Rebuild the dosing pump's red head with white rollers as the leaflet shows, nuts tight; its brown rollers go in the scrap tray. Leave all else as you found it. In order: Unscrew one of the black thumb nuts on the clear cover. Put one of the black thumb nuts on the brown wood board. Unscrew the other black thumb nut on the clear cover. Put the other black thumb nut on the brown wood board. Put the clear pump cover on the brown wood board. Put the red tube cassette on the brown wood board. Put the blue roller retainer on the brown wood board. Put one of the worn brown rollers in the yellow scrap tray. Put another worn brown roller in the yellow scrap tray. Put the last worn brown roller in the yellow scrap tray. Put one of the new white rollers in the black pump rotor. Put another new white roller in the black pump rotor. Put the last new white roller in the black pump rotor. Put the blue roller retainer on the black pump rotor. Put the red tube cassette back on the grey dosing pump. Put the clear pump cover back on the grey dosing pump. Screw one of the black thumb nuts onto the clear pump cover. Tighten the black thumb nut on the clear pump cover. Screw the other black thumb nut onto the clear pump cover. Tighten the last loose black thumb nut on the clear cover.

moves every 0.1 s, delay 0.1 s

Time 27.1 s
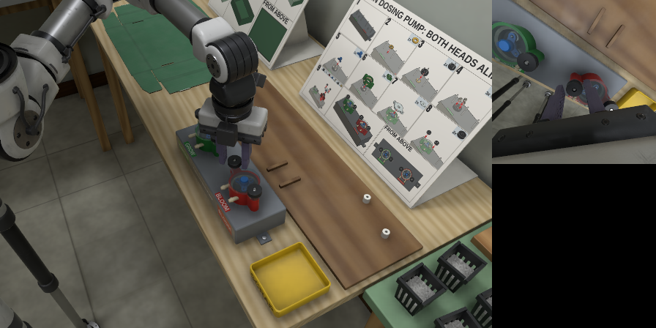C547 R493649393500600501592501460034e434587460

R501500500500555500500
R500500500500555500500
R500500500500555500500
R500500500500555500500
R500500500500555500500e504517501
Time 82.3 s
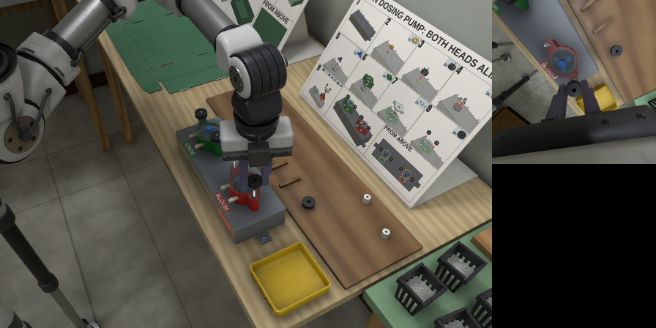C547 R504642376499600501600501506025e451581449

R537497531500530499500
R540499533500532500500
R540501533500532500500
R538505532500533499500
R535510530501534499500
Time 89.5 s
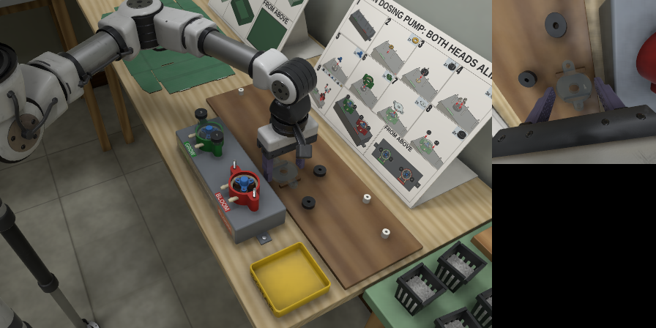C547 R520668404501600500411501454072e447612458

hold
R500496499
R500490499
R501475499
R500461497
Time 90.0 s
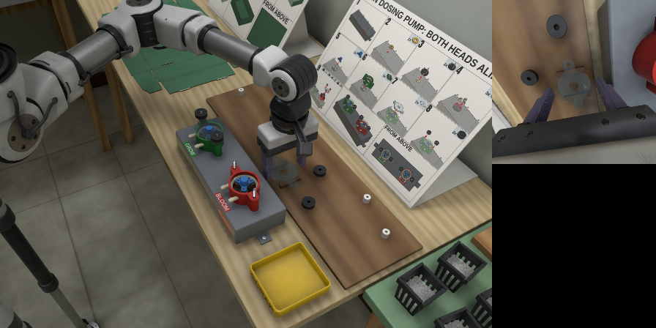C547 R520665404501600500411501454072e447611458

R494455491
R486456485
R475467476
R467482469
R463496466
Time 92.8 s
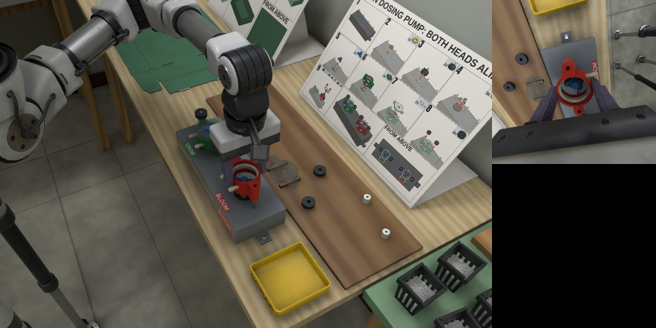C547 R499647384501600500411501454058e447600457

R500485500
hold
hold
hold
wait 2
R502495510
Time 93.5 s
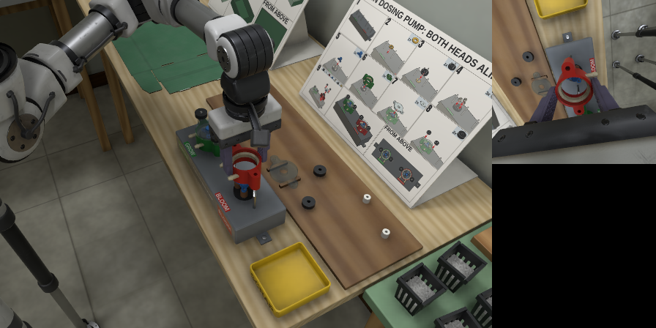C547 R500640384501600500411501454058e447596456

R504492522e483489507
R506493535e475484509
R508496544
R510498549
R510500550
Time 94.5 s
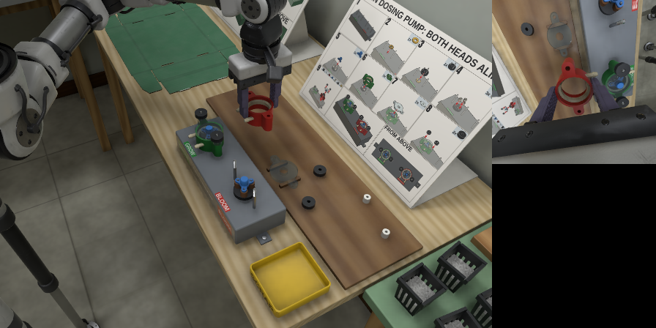C547 R507641423501600499411501454058e427598465

R502543511
R500539504
R498531501
R498521500
R499513499
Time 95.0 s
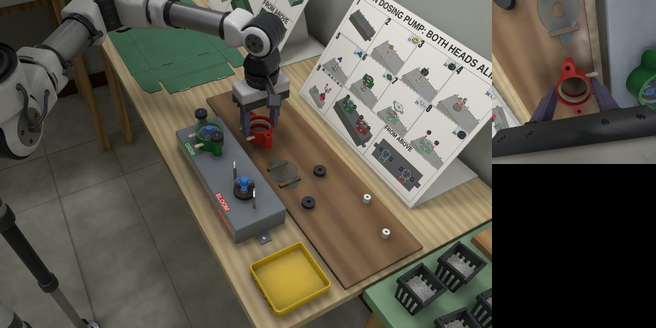C547 R508662430501600500411501454058e425608467

R500506500
R501502500500500500514
hold
hold
hold
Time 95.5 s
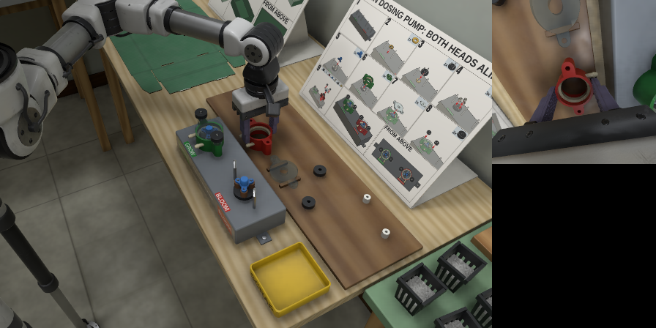C547 R508666430501600500411501454064e425610467

hold
hold
R500492500
R500483500500498500500
R499472499500490500500
R498464496500481500460
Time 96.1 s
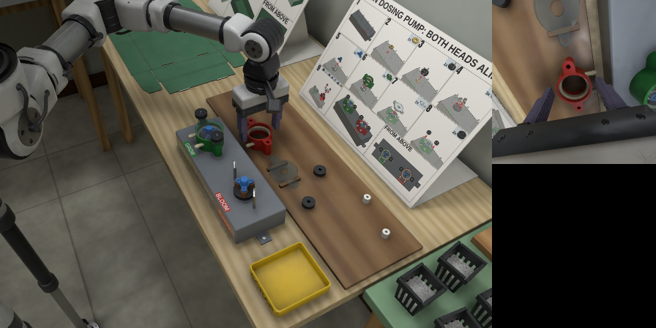C547 R508662430501600500412501453072e425608467

R498460489500474500460e504479497
R498461481500469500460e507480496
R496469472500467500460e510479494
R494478463500467500473
R492488457500469501500
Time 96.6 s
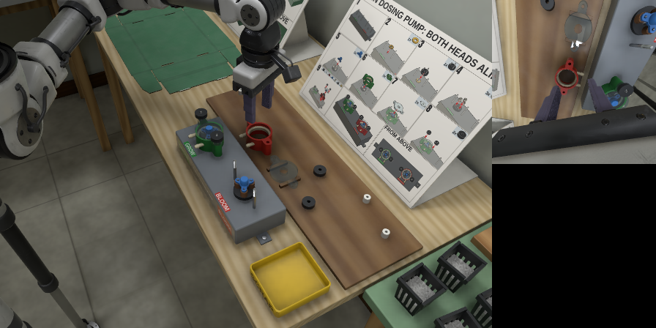C547 R506643422501600501445501417041e427597465

R492494454499471500500
R492499451499472500500
R492501450500473500500
R493506452500475500500
R494512457499478500500
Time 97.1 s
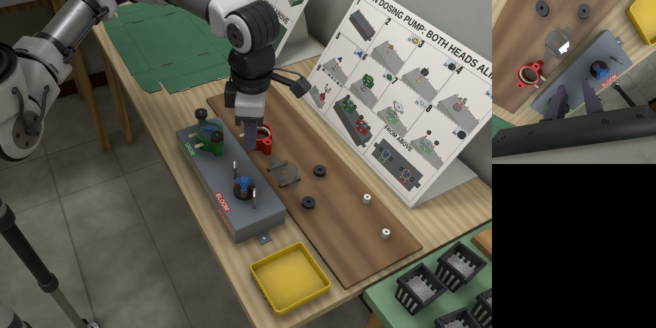C547 R501640397501600501496501400028e437587459

R496520472499485500500
R498525487500493500500
R499523496
R499517500499499500484
R499509501
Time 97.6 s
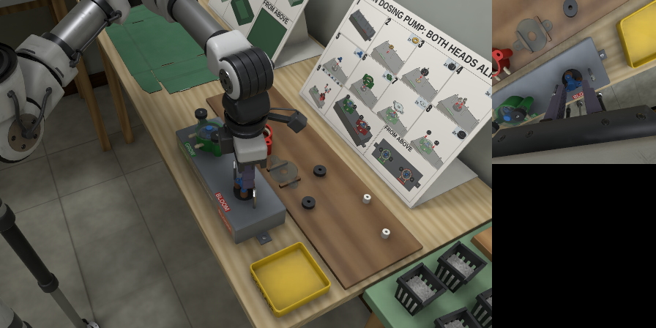C547 R499650383500600502520501402028e445587455

hold
R500500500
hold
hold
R500499499
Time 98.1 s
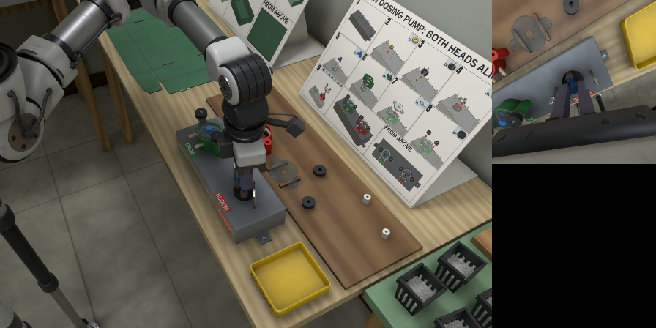C547 R499652384500600501520501402015e445588455

R500492500
R500485500500500500496
R499482501
R499484501
R500490501
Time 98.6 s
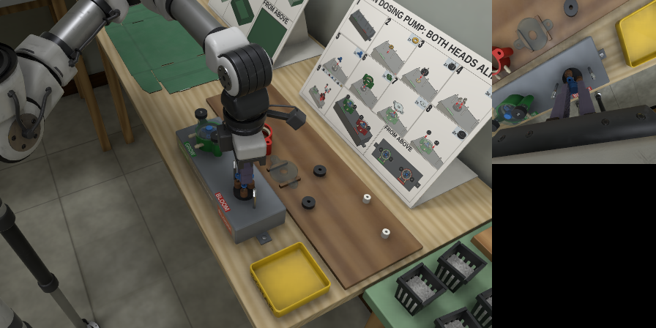C547 R499647384501600501520501402015e444585455

hold
R500500500
hold
R501499500
R510492496500502500500
R521486491500504500500
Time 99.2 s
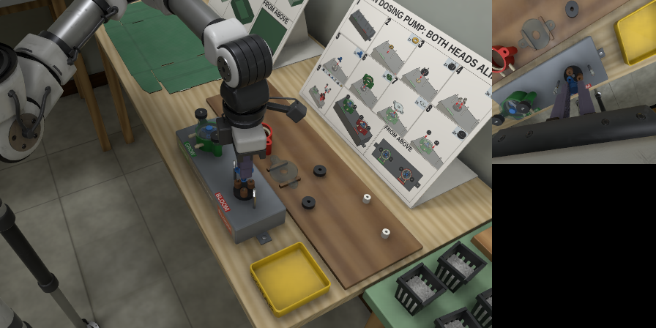C547 R499644384500600501520501402015e443584455

R535489487500506500500
R546496484500508500500
R551501483500509500500e540509472
R551505483500509499500
R548516484500510499500
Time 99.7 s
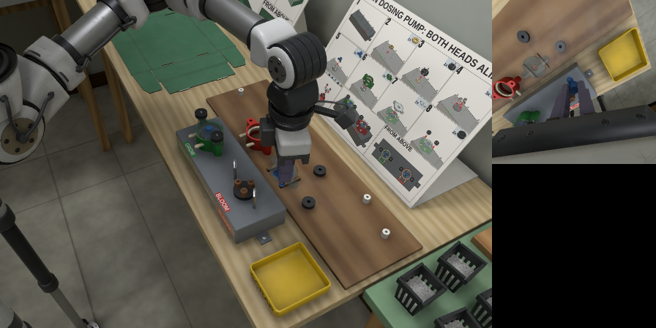C547 R519640377499600501508501400015e459585444

R541528485500512499500
R529541489500512499500
R518548493500510499500
R508544497500508499500
R502535500500506499500
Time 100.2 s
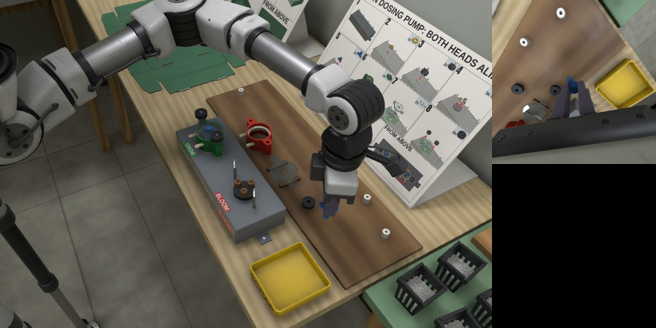C547 R538657370500600501488501401015e473596432

R500524501
R500514501
R500507501
R500504500500500500515
R500502500500500500512
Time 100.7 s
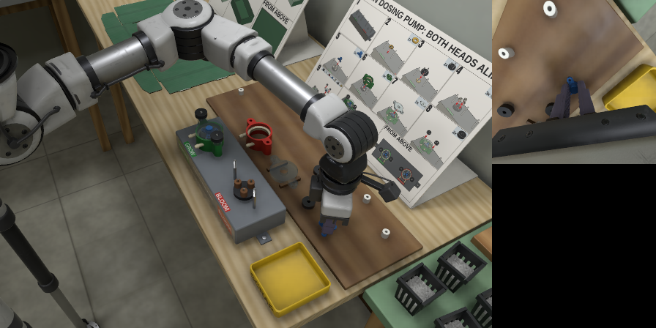C547 R538668370501600501483501401015e474602433

hold
hold
hold
hold
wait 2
R500495500
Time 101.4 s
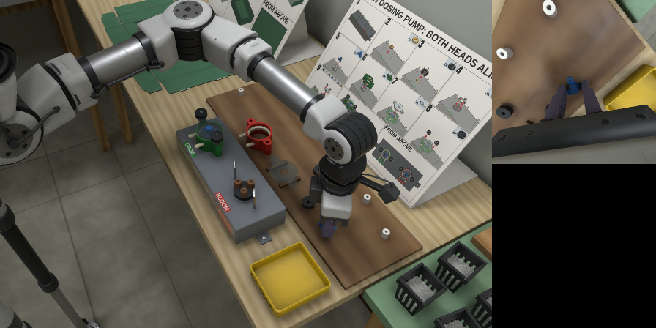C547 R538669370501600501483501401027e474602433

R500488501500501500500
R500475501500503500500
R498463501500506500503
R491457503500508500500
R482458507500509500500
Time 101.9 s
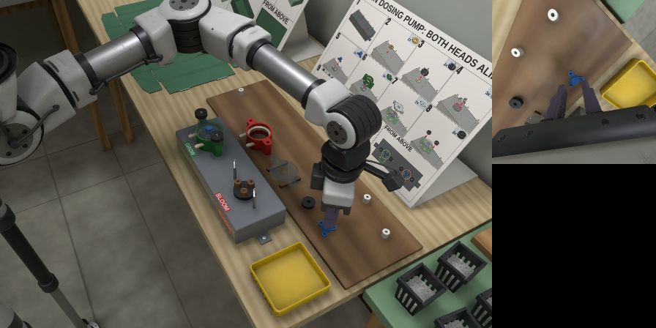C547 R538659370501600501478501402027e473597433

R471466512500510500500
R462475515500510500495
R456486517500509501500e470495528
R453495517500509501500e468499528
R452500517500508501500e466502528
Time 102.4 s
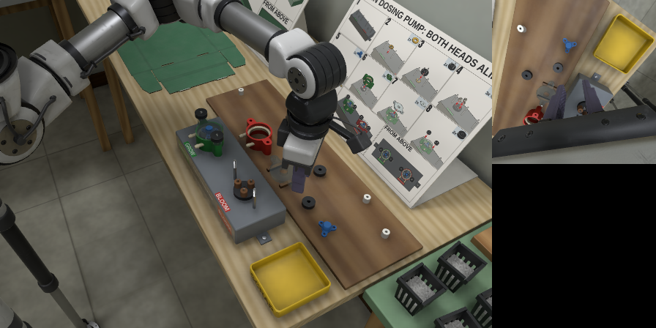C547 R521642377502600500461501408026e461588444

R452502518500508501500
R455508518500507501500
R461516516500506501500
R476524509
R490527502
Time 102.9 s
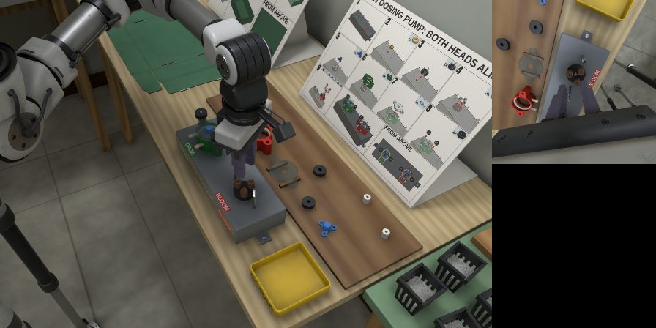C547 R497645386501600501449501414025e442591458

R499522499500501500500
R501514499
R501509500500500500500
R502508500
hold
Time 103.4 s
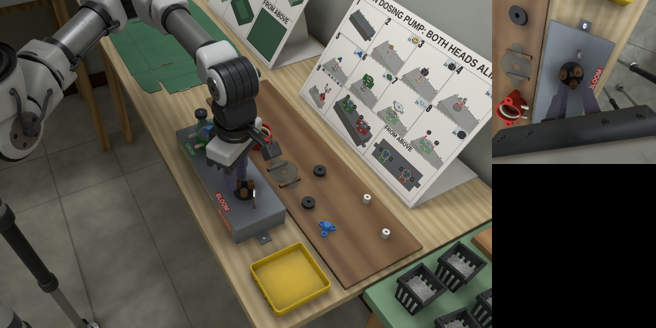C547 R495655387501600500447501415025e441595459

hold
R500500499500500500485
hold
R500500500
hold
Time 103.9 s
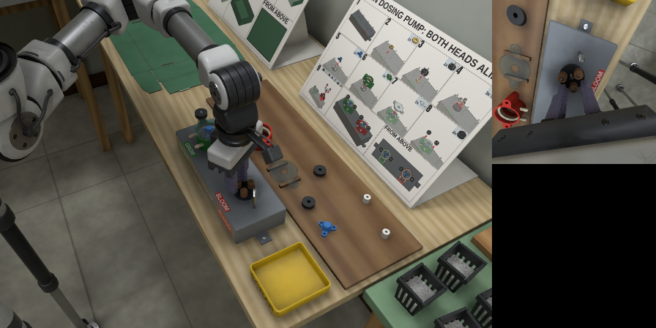C547 R495657386501600500447501415021e442596459

R500499500
R500492500
R500485499
R500483499
R500484500
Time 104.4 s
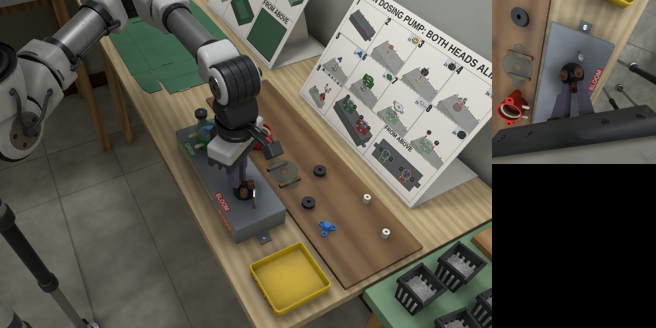C547 R495653386501600500447501415013e441594459

R500490500
hold
hold
hold
R502489496
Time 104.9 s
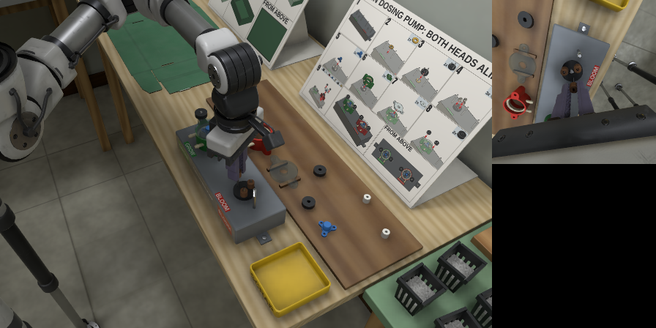C547 R495649386501600500447501415013e441592458

R505479489
R512481475
R520489462
R523495456
R523498455
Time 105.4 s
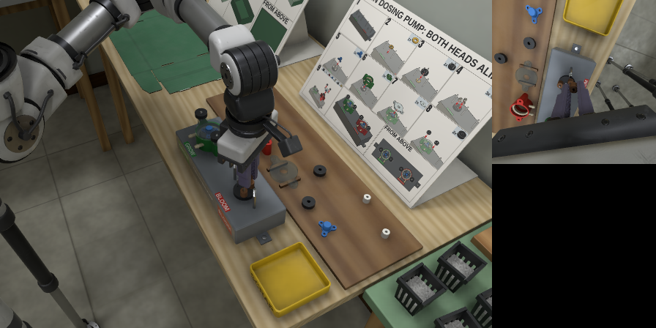C547 R502641374501600501447501415013e451587451

R523503455e538502466
R522510457
R518522462
R513533469
R508542481
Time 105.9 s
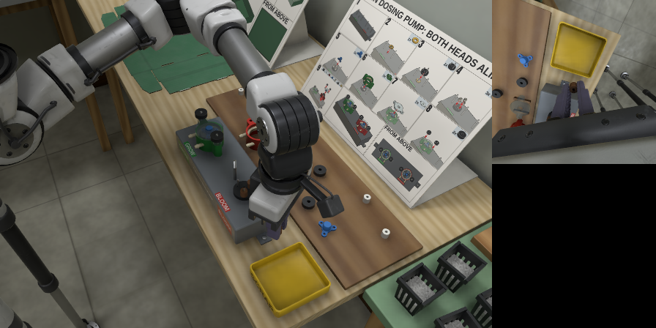C547 R513648351500600501447501415013e471588433

R505546492
R502542498
R500535500
R499523500
R499513499
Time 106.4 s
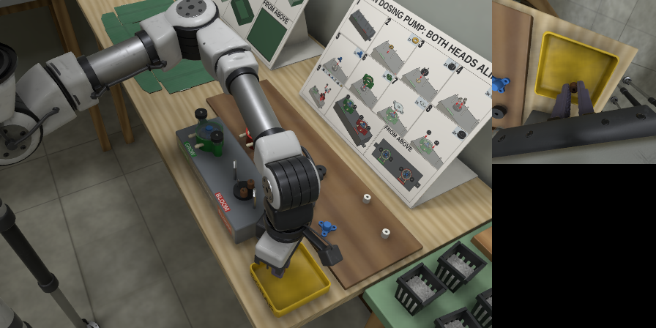C547 R515669347501600501447501415013e477598428

R499506499
R499502500500500500515
R500501500500500500511
hold
hold
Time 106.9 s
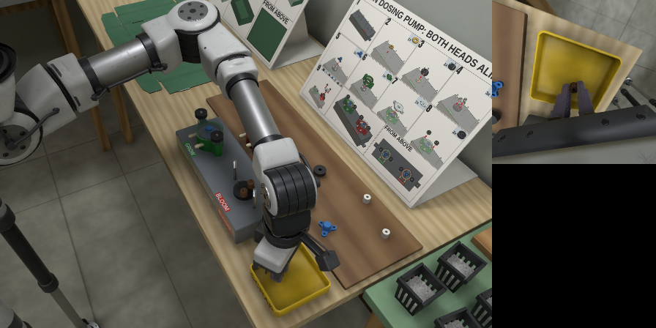C547 R514671347501600500447501415013e477600428

hold
R500500500
hold
hold
R499494500
R499486499500499500500
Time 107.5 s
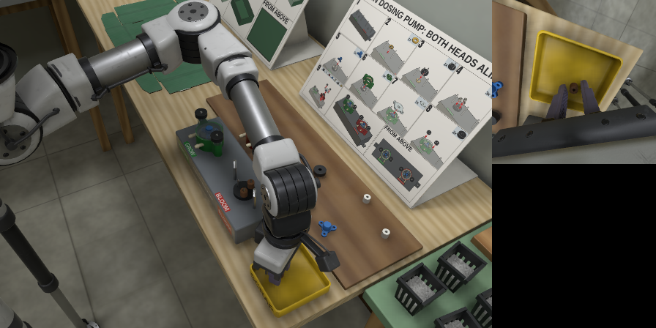C547 R514672347501600500447501415024e477600428

R499472499500492500500
R499461500500484500500
R497453504500479500500
R496451510500475500504
R494457521500472501500
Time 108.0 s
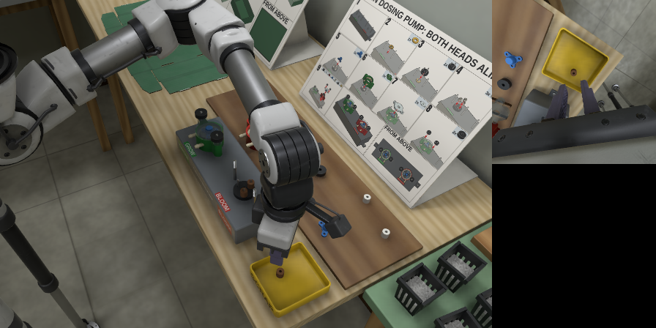C547 R513652348501600501471501404024e475591429

R492466532500471501500e475481523
R490478541500472500500e469487529
R488489547500475500500
R486497550500477501497
R487502550500478501500
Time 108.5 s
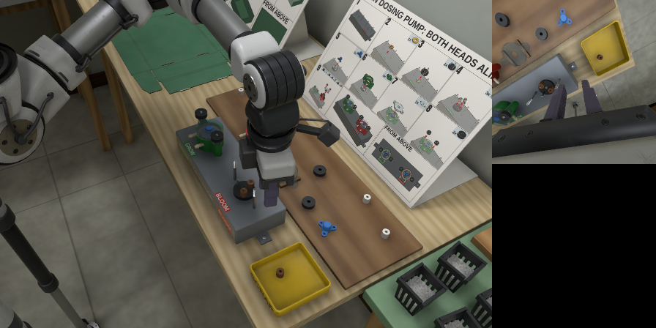C547 R508639368501600501522500402028e460581442

R488513543500481500500
R490524534501485500500
R494530519501491501500
R497530506
R498522501
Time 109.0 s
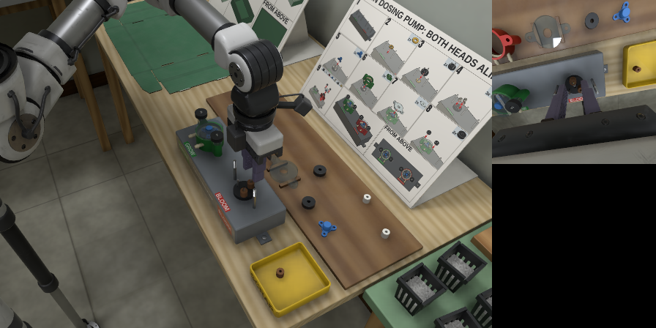C547 R503649386500600501548501412025e444583454

R499513500
R499509499
R500509499500500500485
R500506499
hold
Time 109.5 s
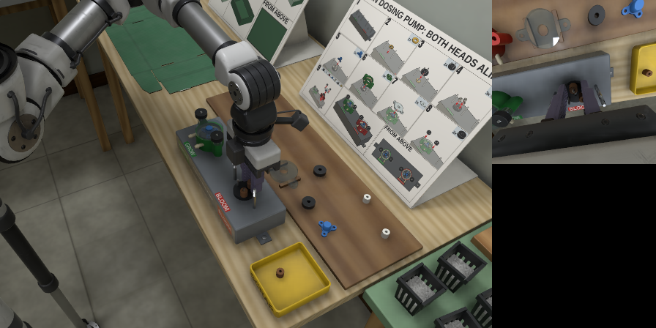C547 R502656386500600501547501412025e445586454

hold
hold
hold
R500499500500500500496
R500493500
R501487499
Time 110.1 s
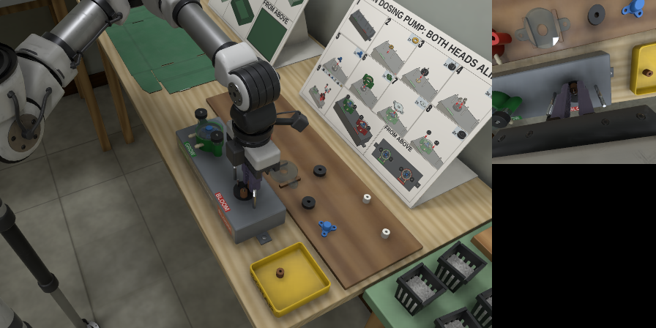C547 R502656386500600501547501412013e445586454

R501484500
R500484501e497497501
R500490501
hold
hold
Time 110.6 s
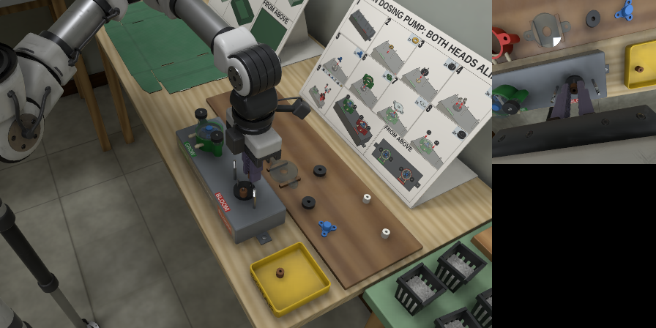C547 R502649386500600501547501412013e444584454

R502488497
R504478491
R512482477
R520491462
R525497455
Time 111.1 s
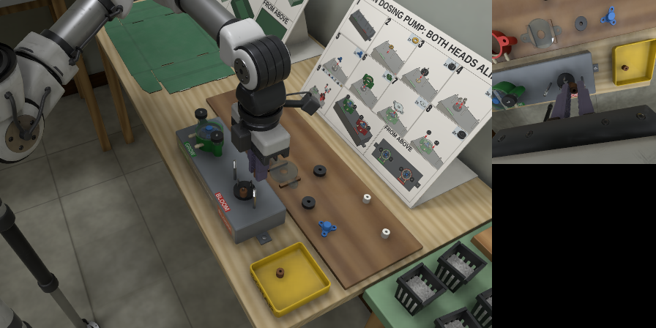C547 R506643379500600501548501412013e448581451

R525500453
R523503454
R522508456
R519519461
R516531469
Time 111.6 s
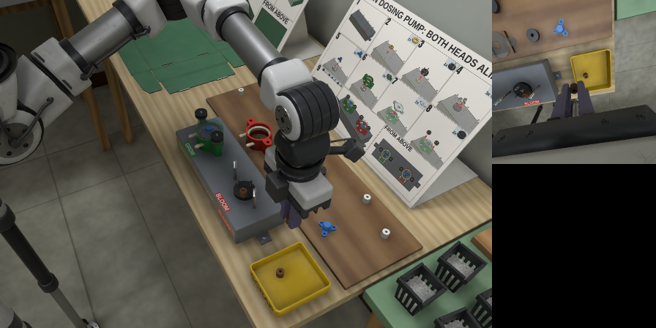C547 R519645354499600502547502412013e469580431

R510540481
R505545490
R502541497
R500533500
R499522500e502514503
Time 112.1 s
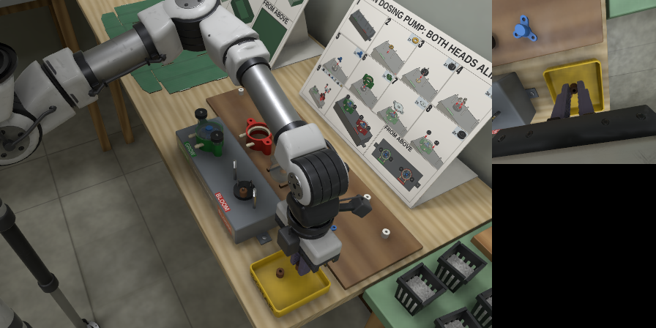C547 R522666346500600501548501412013e478590423

R499513499
R500507500
R501503500500500500515
R501501500500500500511
hold
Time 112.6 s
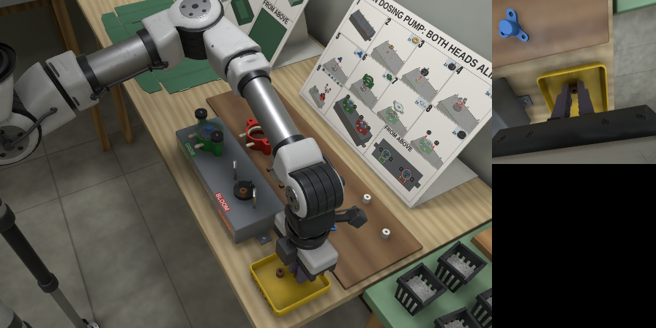C547 R522671346500600501547501412013e479594423

hold
hold
hold
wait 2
R500493500
R500485501500499500500
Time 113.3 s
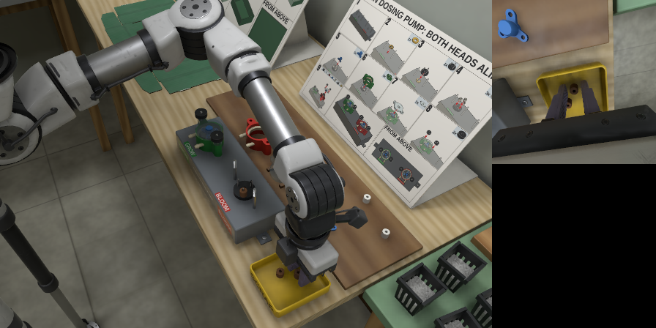C547 R522671346500600501547501412024e479595423

R500473501500493500500
R499463501500485500500
R497457503500479500500
R494455507500476500504e488476506
R489458515500473500500e485487515
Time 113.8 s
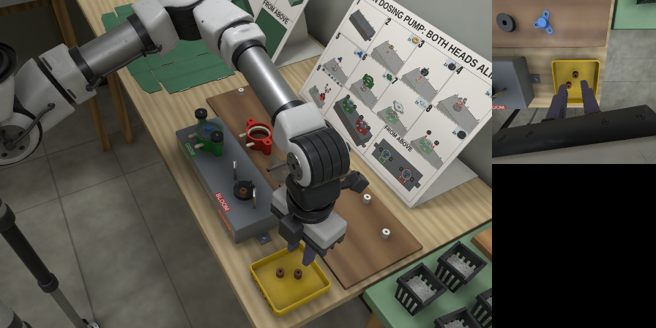C547 R521653347500600501568501426024e476585424

R484465523500472500500e481493523
R478477532500473501500e477503532
R472489539500475501497e471504536
R470497541500477500500e465499536
R470500541500479500500
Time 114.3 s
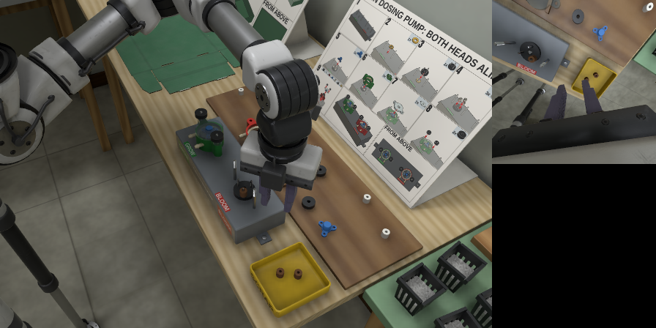C547 R510639363500600501595500468028e464582438

R472503539500480501507
R476507535500482501500
R485516522500489501500
R494524508
R499528502
